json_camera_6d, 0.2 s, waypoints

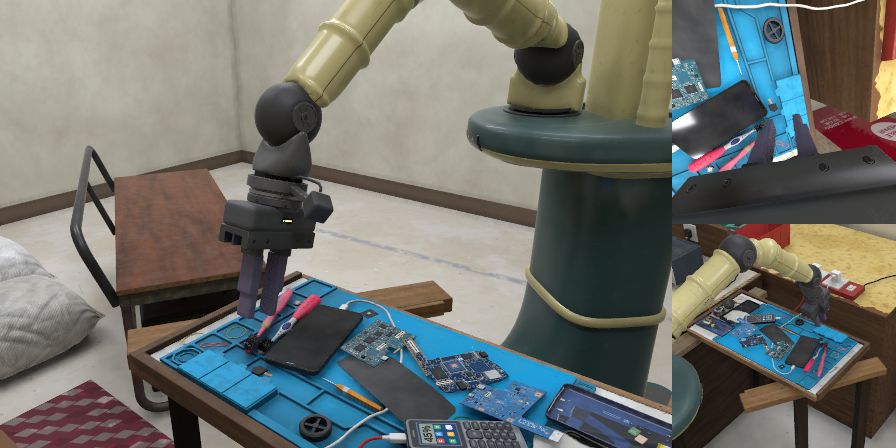R -92 96 664, -17 98 10, -61 -2 -79, 25. Camera 419, -1 -94 -35
{"arm": {"position": [-0.092, 0.096, 0.664], "rotation": [0.774, 0.199, -0.602, -0.610, -0.022, -0.792], "gripper": 0.025}}

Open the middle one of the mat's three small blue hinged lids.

{"arm": {"position": [-0.103, 0.117, 0.664], "rotation": [0.775, 0.200, -0.600, -0.608, -0.026, -0.793], "gripper": 0.025}}
